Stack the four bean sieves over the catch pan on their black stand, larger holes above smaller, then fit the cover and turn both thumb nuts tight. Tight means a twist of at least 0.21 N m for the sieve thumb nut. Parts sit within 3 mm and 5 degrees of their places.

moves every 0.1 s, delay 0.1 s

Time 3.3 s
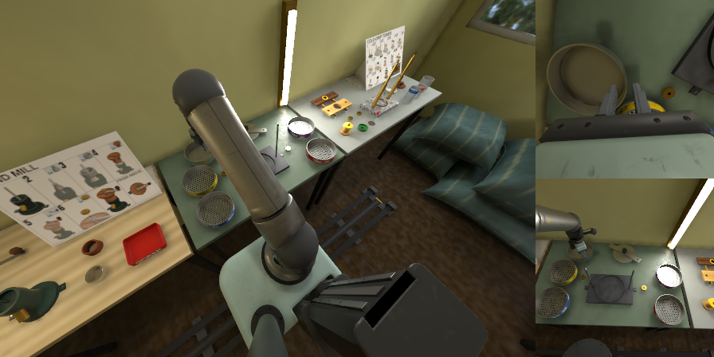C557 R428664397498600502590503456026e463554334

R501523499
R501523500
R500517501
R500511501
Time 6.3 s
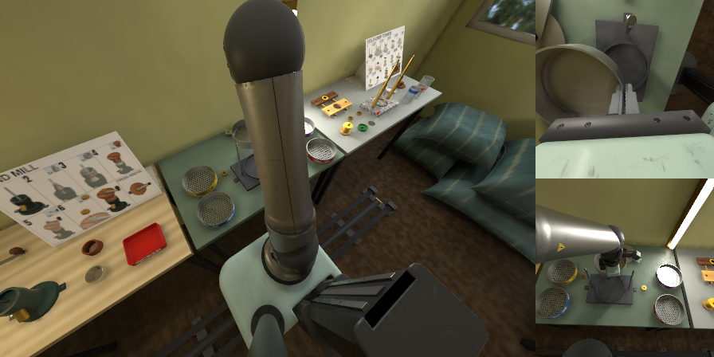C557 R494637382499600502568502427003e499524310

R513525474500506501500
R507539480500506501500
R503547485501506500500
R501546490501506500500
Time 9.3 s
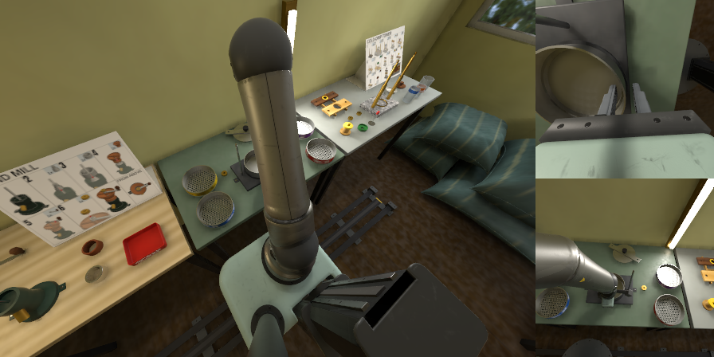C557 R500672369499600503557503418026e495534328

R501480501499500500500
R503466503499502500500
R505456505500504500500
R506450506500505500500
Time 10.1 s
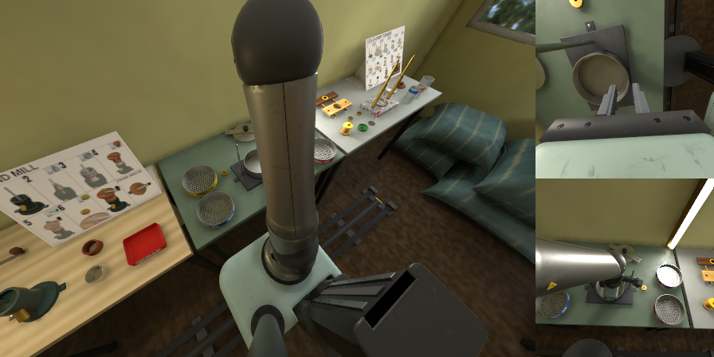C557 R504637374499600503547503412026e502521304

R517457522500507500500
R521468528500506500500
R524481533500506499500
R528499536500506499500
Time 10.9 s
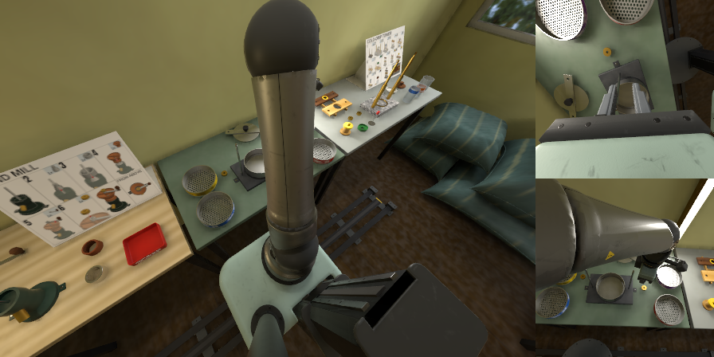C557 R523625399500600502529502404026e502528320

R528536536501506500500
R525537535501506500500
R522537533501507500500
R522539531501507500500
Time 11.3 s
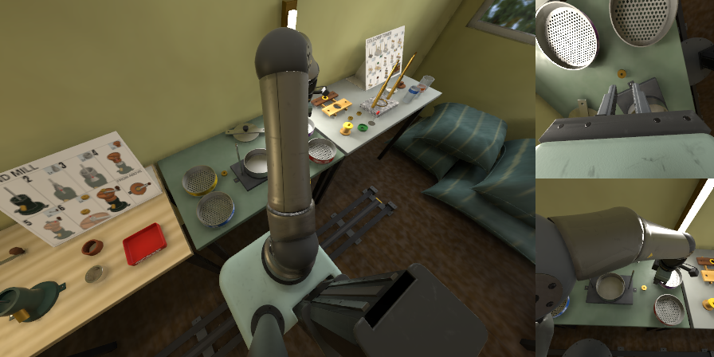C557 R536642416500600502518502402026e506545344

R523540529501507500500
R520537526501506500500
R516532522501505500500
R511523516
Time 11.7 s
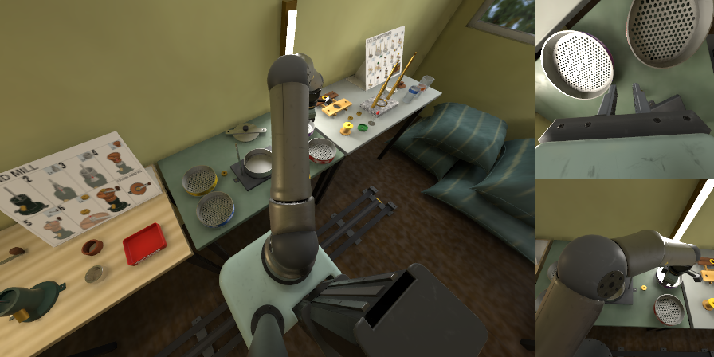C557 R546658428500600502509502400026e511561357

R507515510
R503506504
R501502501
hold
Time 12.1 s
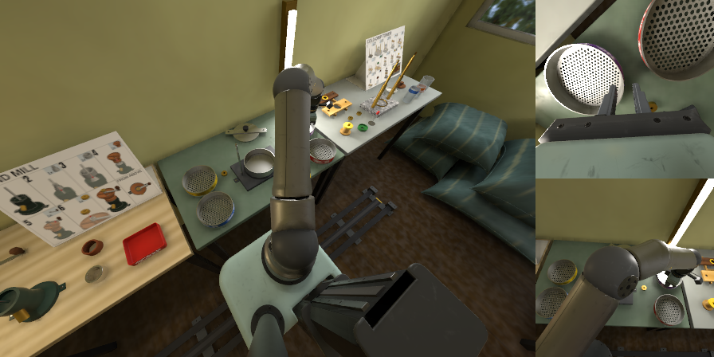C557 R548663431500600503507503400026e513565359

hold
R499509501
R498518502
R499523502
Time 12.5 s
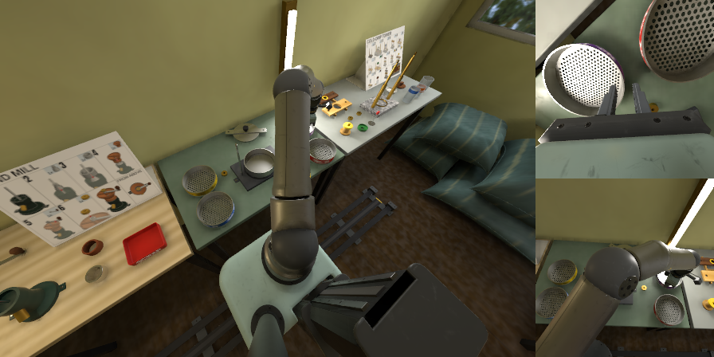C557 R548666432500600503507503400026e513565360

R500522501
R500518501
R500512501
R500505500
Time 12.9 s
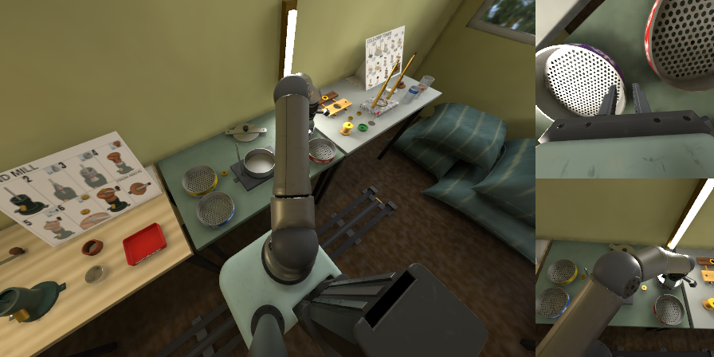C557 R548675432500600503507503400026e514571362

hold
hold
R500500500500500500474
hold
hold
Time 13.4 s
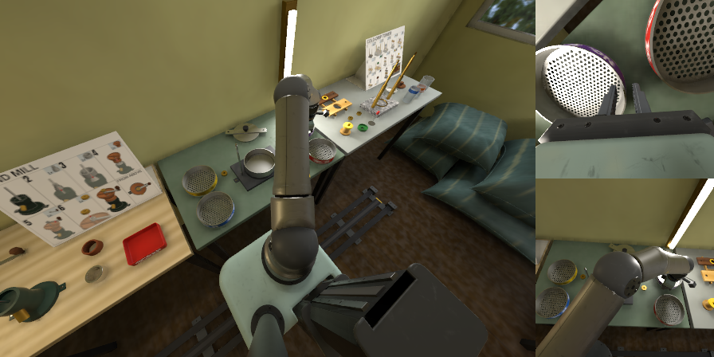C557 R548675432500600503507503400021e514571363

hold
hold
hold
R499490498
R497479496500499500500
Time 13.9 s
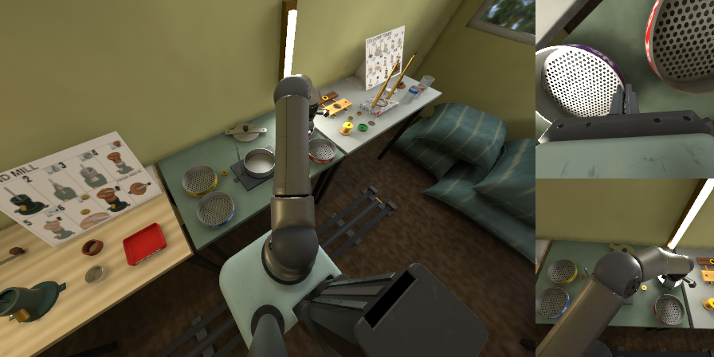C557 R548675432500600503507503400002e514570362

R494465493500497500500
R492456491500496500500
R488451487501495500500
R483451485501494500500
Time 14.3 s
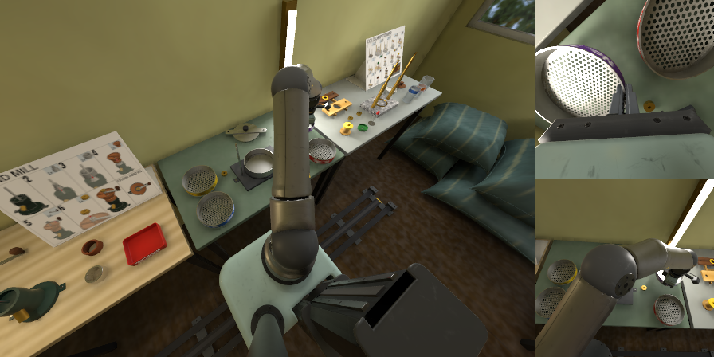C557 R546662429500600502511502401002e512562357

R477455483500494500500
R470459483500494500500
R463467482500493500500
R456474480500493500500
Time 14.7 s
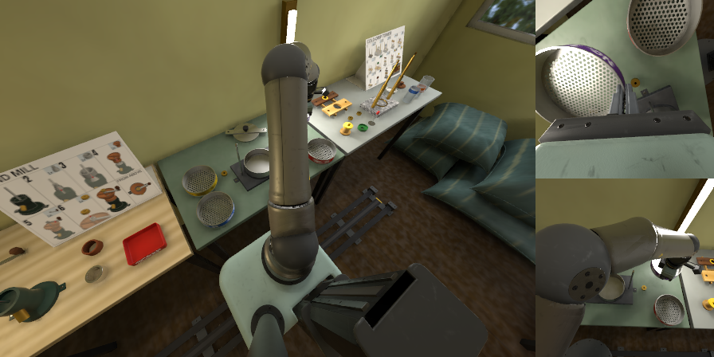C557 R534640421500600503521503402002e504544343

R451483481500494500500
R449491483500494500500
R449498485500494500500
R449502485500494501500
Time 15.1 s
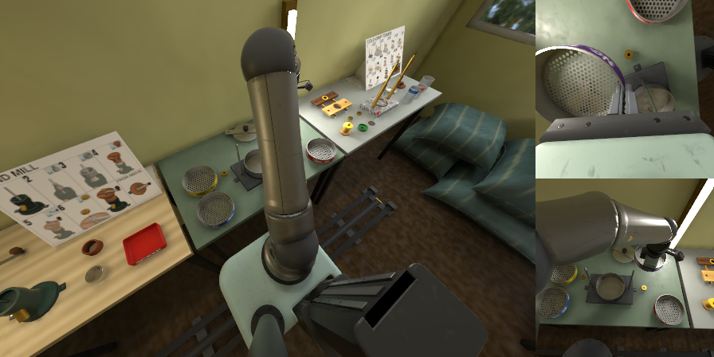C557 R515634414500600503530503405002e497538335

R451505482500494501500
R452506479500494500500
R457506474501494500500
R464508468501494501500
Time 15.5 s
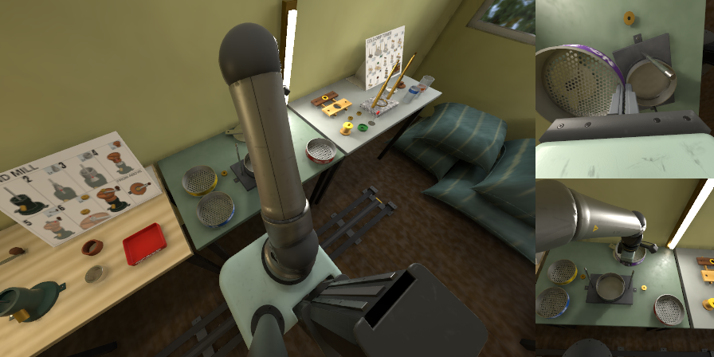C557 R491637405500600503539502408002e488534325

R480508465500494501500
R495509463500495500500
R511509461500495500500
R523509459500495501500
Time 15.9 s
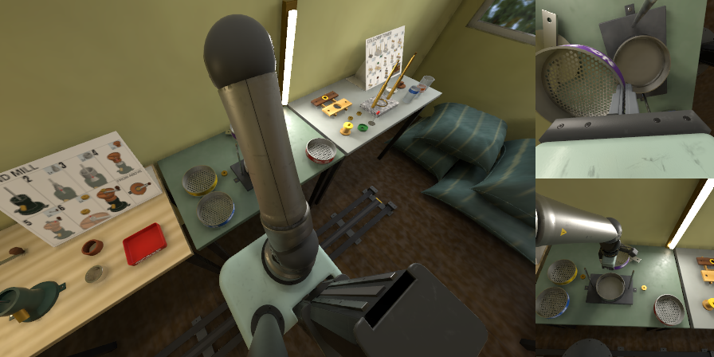C557 R484640392500600503546503411002e488530318

R530514460500495501500
R530520463500494500500
R523526471500495499500
R517527481500496500500
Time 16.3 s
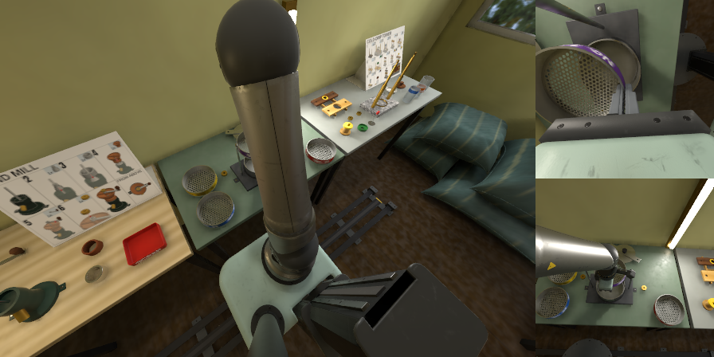C557 R496648373499600503554503416002e496525312

R509523490
R504515497
R501508499
hold
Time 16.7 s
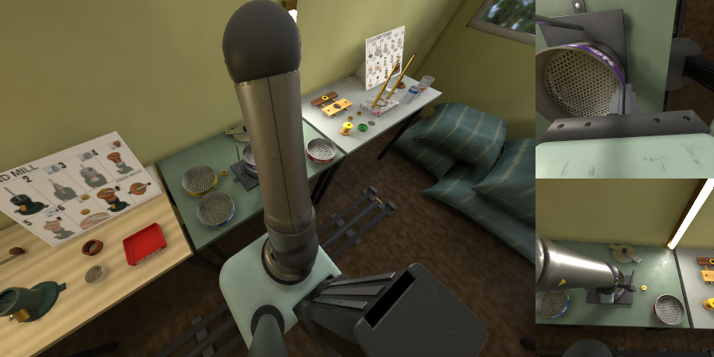C557 R500657369499600502557503418002e495527316

hold
hold
R499500501
R499502503501500500500
R499504504
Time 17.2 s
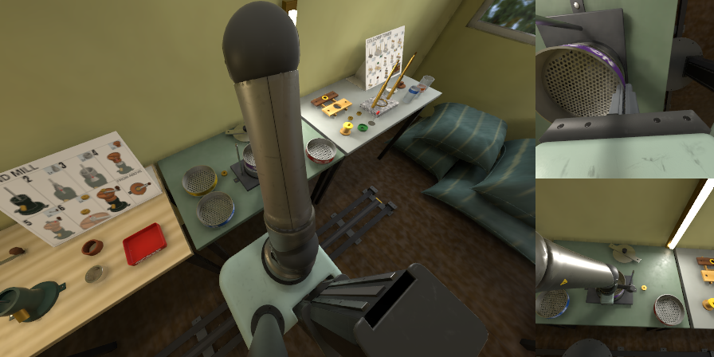C557 R500658369499600502556503418002e495527316

R500505502
R500505501
R500505500
R499505500
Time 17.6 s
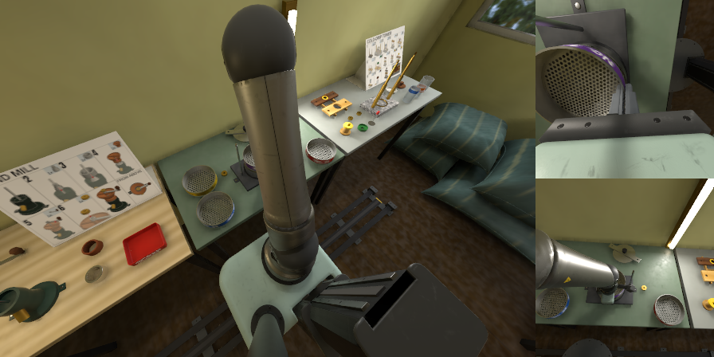C557 R500660370499600503557503418002e495528319

R499506500
R500507500
hold
hold
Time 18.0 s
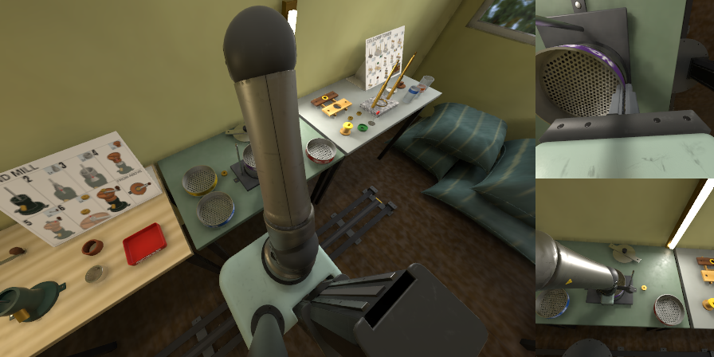C557 R500662370498600505556505418002e495529320

R500500500500500500500
R500500500499500500500
hold
hold
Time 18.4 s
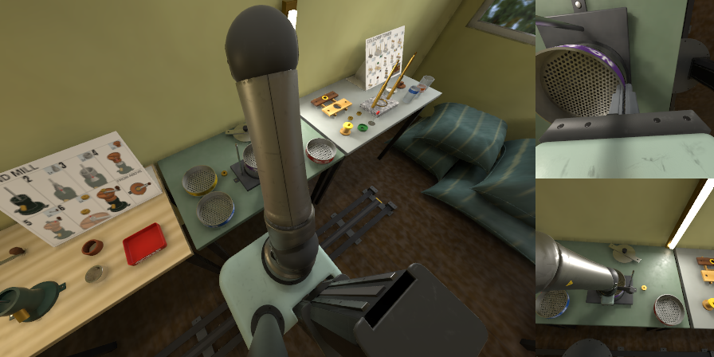C557 R500662370498600505557505418002e495529320

hold
hold
R500500500500500499500
R500498500
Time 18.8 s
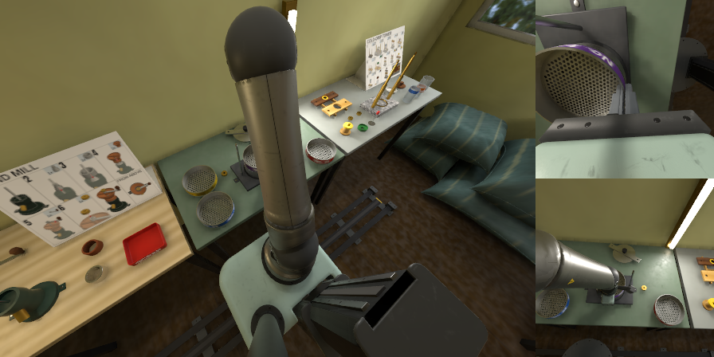C557 R500662370498600504557504418002e495529320

R500496499
R500496499498500501500
R500498498497500502500
R500501499
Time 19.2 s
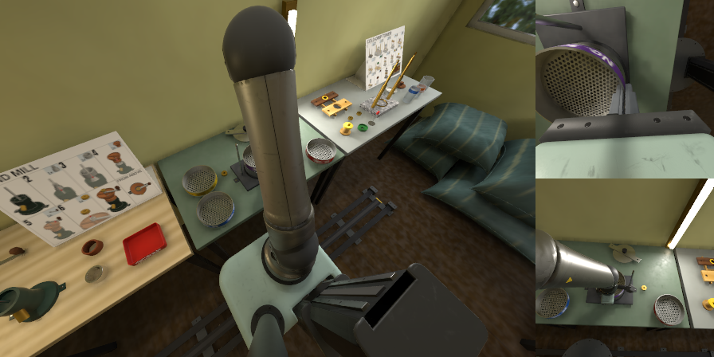C557 R500661370498600502557503418002e495529320

R500503499
R500505500
R501504500500500500500
hold
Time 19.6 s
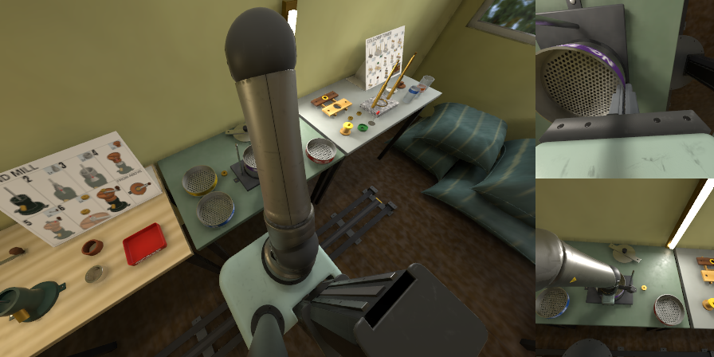C557 R500662370497600501557502418002e495529321

R500502500
hold
hold
R500500500500500500500
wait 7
R500500500500500500524
hold
hold
hold
hold
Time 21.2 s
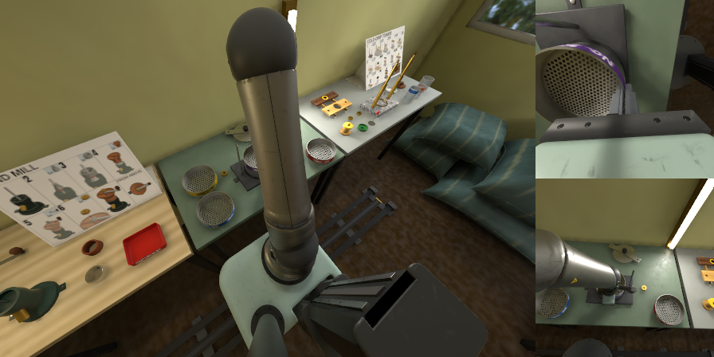C557 R500662370497600501557502418002e495529321

hold
hold
hold
hold
R500494500501500499500
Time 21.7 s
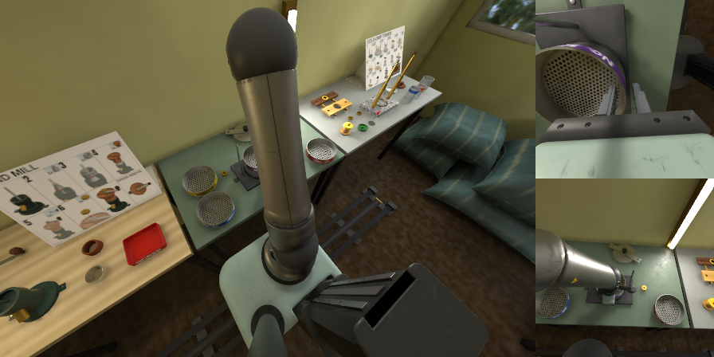C557 R500662370497600501557502418026e495529321

R500486500502500498500
R497480497502497498500
R494478494501494499500
R486482484500486500500
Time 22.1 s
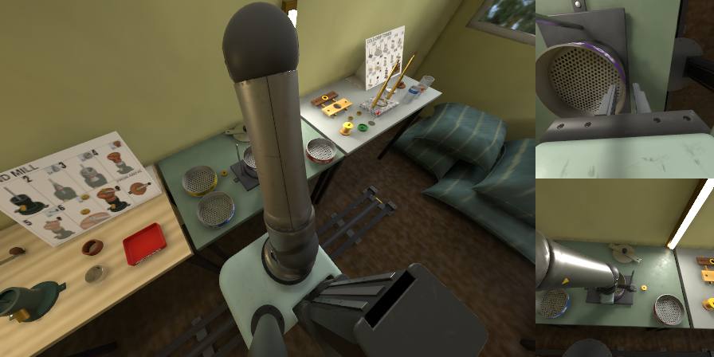C557 R499657369499600503558503419026e495527316

R476489475500477500500
R469495467500471500500
R466497463500468500500
R464500461499467500500
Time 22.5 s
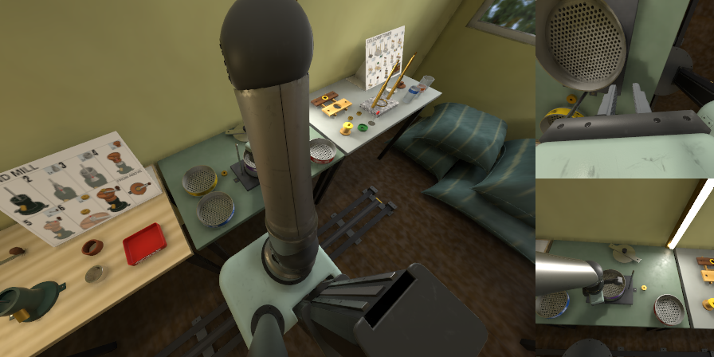C557 R488651357498600503584503446026e497521302

R463504462499466500500
R463509464500466500500
R464514464500468500500
R469519468500471500500
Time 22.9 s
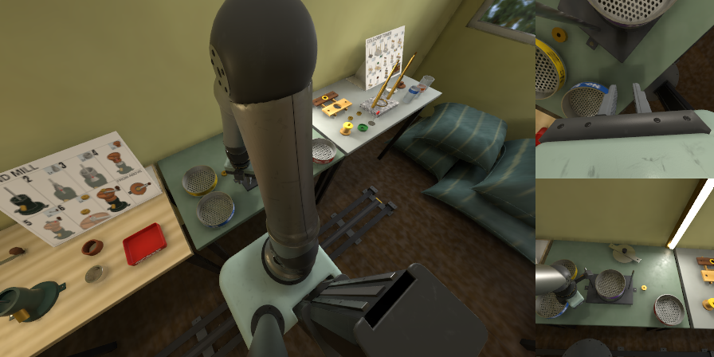C557 R473653343497600501599503488026e496520298

R477521475499476500500
R485518483499485501500
R491514490
R496508496500499500500
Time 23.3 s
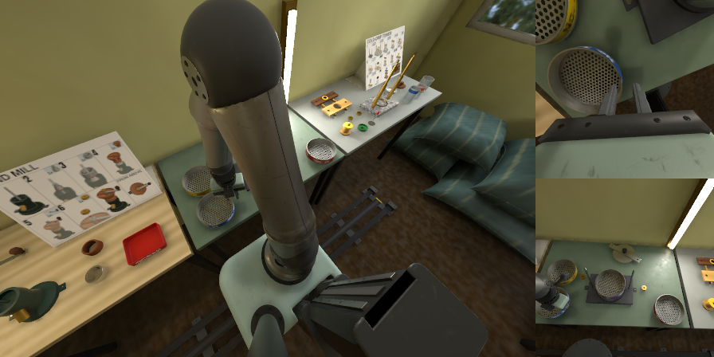C557 R462661332497600500597503524026e488523301

R499503499500500500500
hold
hold
R500509500
